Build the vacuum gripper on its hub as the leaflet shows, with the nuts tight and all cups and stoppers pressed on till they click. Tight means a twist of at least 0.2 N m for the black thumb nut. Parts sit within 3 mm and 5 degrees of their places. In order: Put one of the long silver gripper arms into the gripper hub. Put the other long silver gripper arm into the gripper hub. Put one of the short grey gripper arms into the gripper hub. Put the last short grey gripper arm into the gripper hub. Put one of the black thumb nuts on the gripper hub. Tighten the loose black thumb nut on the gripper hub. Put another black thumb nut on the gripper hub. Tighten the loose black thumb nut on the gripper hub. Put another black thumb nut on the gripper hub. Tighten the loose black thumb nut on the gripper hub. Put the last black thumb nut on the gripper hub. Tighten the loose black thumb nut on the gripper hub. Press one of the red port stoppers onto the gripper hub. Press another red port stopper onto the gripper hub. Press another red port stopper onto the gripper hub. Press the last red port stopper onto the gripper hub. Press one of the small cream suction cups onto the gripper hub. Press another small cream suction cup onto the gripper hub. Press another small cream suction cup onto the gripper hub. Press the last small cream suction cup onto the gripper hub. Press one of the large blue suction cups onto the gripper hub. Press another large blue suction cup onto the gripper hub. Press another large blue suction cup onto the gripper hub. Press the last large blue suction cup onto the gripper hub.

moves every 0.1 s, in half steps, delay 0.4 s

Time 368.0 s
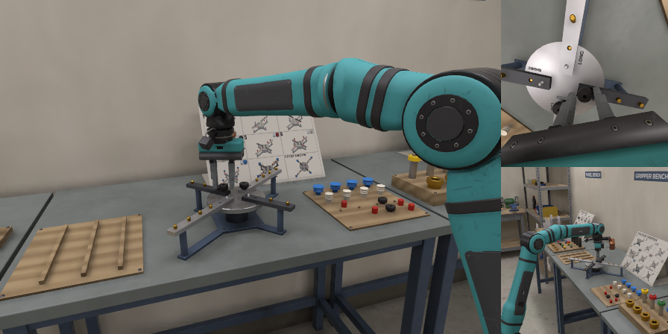C518 R482583464501600500400501502033

R502498500500358500500
R502498500500358502500
R504498498500358502500
R502496498500360502500
R502496498500360500500
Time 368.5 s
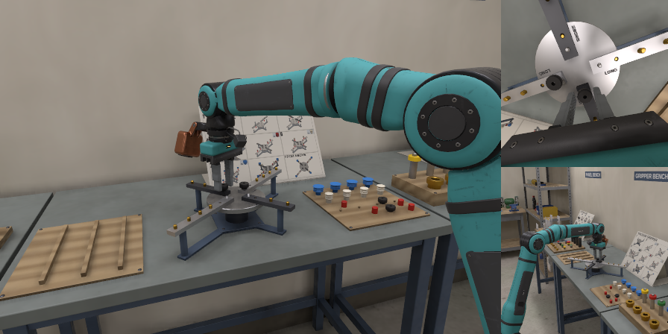C518 R482582464500600500444500417033

R502498498500360500500
R502498498500360500500
R502498498498360500500
R502496500500358498500
R502498500500364498500
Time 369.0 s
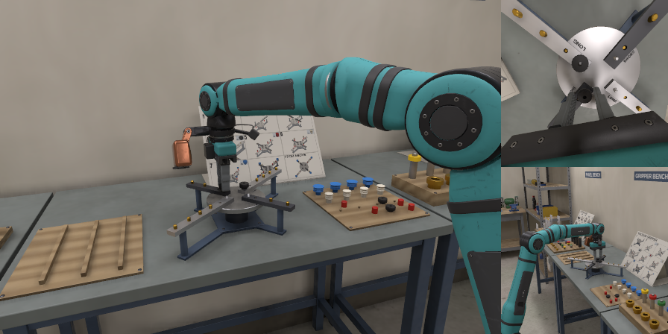C518 R482582464499600501541501409033

R502496498500400500500
R502496498500444500500
R502496498500478500500
hold
hold
